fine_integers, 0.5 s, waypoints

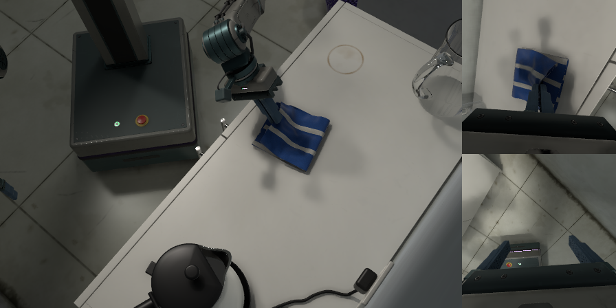R 599 -240 699, 0 0 -100, 0 -100 0, 110. L 564 474 849, 43 40 -81, -39 -73 -57, 2. Camera 1101 413 1839, -42 -4 -91, 10 99 -9
59937,-23961,69914,31396,-1,-32,11000,56380,47399,84862,-24731,6971,-4297,235

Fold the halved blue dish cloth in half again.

59927,-23954,69925,31405,-1,-16,11000,55841,46522,82448,-25012,7020,-4204,0
